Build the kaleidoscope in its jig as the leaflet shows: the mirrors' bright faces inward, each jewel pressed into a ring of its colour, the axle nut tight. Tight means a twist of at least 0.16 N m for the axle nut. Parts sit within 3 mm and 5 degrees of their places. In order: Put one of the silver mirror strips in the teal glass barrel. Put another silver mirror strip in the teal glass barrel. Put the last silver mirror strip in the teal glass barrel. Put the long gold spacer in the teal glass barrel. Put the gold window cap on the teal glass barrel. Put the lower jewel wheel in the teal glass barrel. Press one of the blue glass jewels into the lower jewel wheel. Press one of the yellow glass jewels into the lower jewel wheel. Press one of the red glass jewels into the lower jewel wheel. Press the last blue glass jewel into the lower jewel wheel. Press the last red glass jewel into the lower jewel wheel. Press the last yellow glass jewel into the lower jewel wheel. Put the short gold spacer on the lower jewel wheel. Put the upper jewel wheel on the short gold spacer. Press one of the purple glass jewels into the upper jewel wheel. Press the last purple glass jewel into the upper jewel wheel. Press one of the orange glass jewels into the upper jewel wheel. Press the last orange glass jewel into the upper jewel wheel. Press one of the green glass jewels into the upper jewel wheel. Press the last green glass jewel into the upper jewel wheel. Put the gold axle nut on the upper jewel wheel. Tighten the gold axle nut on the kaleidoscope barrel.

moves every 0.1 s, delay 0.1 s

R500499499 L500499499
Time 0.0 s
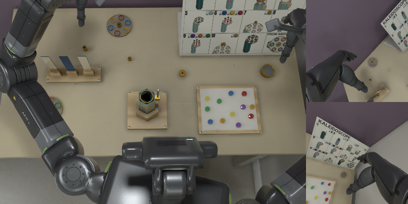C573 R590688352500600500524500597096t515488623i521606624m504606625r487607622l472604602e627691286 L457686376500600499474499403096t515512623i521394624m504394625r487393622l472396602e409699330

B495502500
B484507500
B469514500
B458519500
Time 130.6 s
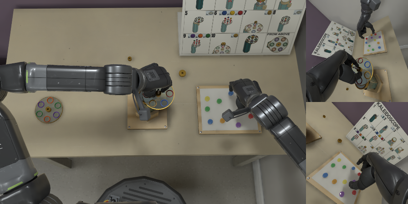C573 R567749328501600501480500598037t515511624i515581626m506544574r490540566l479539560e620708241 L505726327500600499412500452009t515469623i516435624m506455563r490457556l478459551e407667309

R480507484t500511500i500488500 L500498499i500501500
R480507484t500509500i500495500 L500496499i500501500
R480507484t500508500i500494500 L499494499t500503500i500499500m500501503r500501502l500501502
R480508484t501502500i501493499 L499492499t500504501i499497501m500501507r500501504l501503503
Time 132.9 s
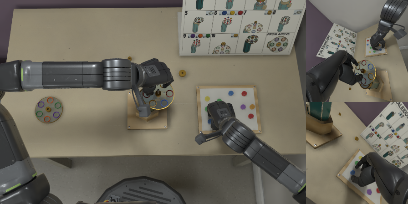C573 R553766317501600500480500598015t515525624i515567625m506544574r490540566l479539560e618717240 L505718327500600499412500452018t514476624i515430625m507457574r490459566l478461559e406664308

R499504500
hold
R499500499
R499500499
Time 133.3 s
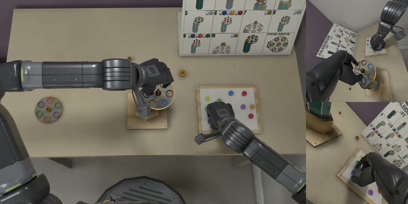C573 R553768317501600500480500598015t515525624i515567625m506544574r490540566l479539560e618717240 L505718327500600499412500452018t514476624i515430625m507457574r490459566l478461559e406664308

hold
R500500499
hold
R500500499
hold
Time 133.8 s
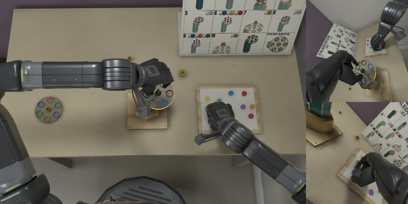C573 R553768317501600501480500598015t515525624i516567625m506544574r490540566l479539560e618718240 L505718327500600499412500452018t514476624i515430625m507457574r490459566l478461559e406664308

R499500500
hold
R499501499i499501500
R500499499i499502500
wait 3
Ri500502500
hold
R499499499t500506500i500496500
Ri500496500
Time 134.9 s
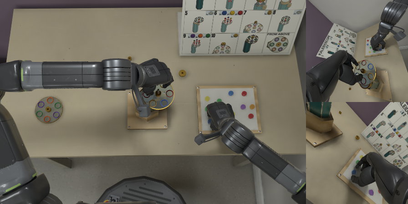C573 R553768317501600500480500598015t515526625i515568625m506544574r490540566l479539560e618718240 L505718327500600499412500452018t514476624i515430625m507457574r490459566l478461559e406664308

hold
Rt500505500i501495500
Rt500504500
Rt500505500i500495500
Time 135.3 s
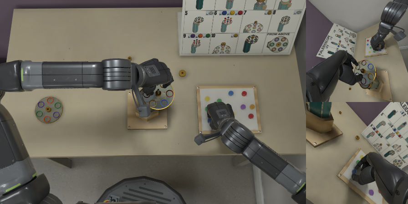C573 R553768317501600500480500598007t515532625i516564625m506543574r490540566l479539560e618718240 L505718327500600499412500452018t514476624i515430625m507457574r490459566l478461559e406664308

Rt500501499i500498499
R500498499t500505498i500494498m500500499r500500499l500500499
R500496499t501510497i502490497m500500497r500500497l501500497
R500491500t501511497
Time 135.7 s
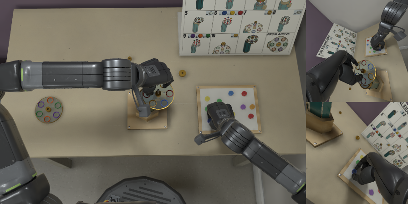C573 R553768317501600500480500598005t515533624i515562625m506544574r490540565l479539559e618718240 L505718327500600499412500452018t514476624i515430625m507457574r490459566l478461559e406664308

R499488500m500500497r500500497
R499488499i501491497m500500497r500500497l501500498
R499491499m500500497l500500498
Rm500500497r500500497l500500498
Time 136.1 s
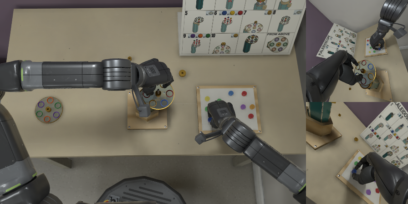C573 R553764317501600500480500598004t515534624i516561625m506544570r490540561l479539556e618716241 L505718327500600499412500452018t514476624i515430625m507457574r490459566l478461559e406664308

R500497500m500500497r500500497l500500498
hold
Rm500500497r500501497l500501498
hold
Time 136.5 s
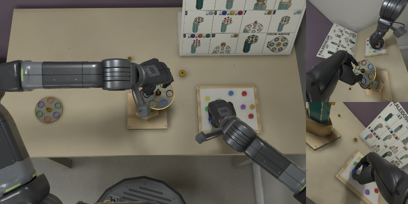C573 R553763317501600500480500598004t515534624i516561625m507544567r490540559l479539554e618716241 L505718327500600499412500452018t514476624i515430625m507457574r490459566l478461559e406664308

R499496499500501500500m500500497l500501498 L499494499
R498490499500502500500 L499485499
R497481500500503500500m500501498r499501499l500501499 L494479499500499500500
R496473500500504500500 L484478499500498500500
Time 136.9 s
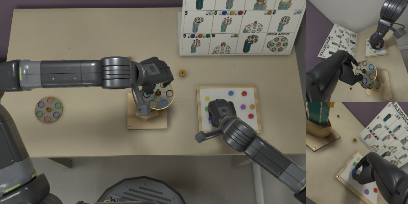C573 R553760317501600500483500598004t515534624i516561625m507544563r490541557l479541551e618715242 L505714327500600499412500452018t514476624i515430625m507457574r490459566l478461559e405663307

R495468500500505500500 L471484500500496500500
R495467499500506500500r500502499 L460492500500494500500e467502483
R494467499500506499500 L454499500500493501500
R493468500500506499500 L453501500500493501500
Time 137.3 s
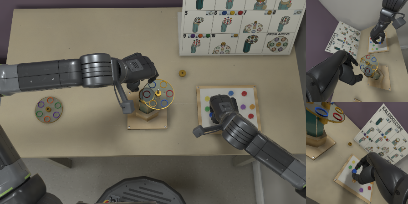C573 R551748317501600501489500599004t515534624i516561625m507545563r490543556l478541551e618711245 L492710327500600500416500446018t514476624i515430625m507457574r490459566l478461559e397663302

R492471500500507500500 L453503500500493501500
R490472500500508500500 L453502500500492501500
R486473500500510500500 L455504499500493501500
R482475501500512500500 L457508499500493501500
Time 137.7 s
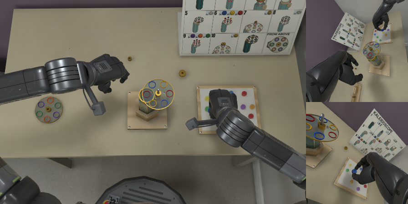C573 R547735318501600501503499600004t515534624i516561625m507545563r490543556l478541551e614705254 L470711327499600500423499437018t514476624i515430625m507457574r490459566l478461559e377671289

R479476501500514500500 L458513499500494501500
R478477502500515500500 L458517499500494501500
R477478502500514500500e476476534 L458519499500495500500
R476480501500514499500e476465530 L459520499500495500500e478525466
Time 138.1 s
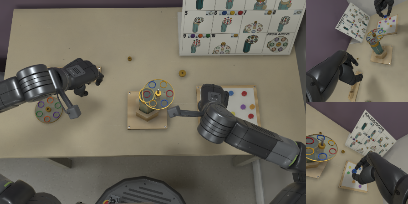C573 R539727319501600500521499598004t515534624i516561625m507545563r490543556l478541551e607702264 L455717327499600500428499431018t514476624i515430625m507457574r490459566l478461559e369678280

R475482500500514499500e473462527 L460521499500495501500
R473484500500514500500e470465524 L461519498500495501500
R473492500500514500500e469473522 L461523498499495501500
R472495501500513500500e467475520 L461521499500494500500
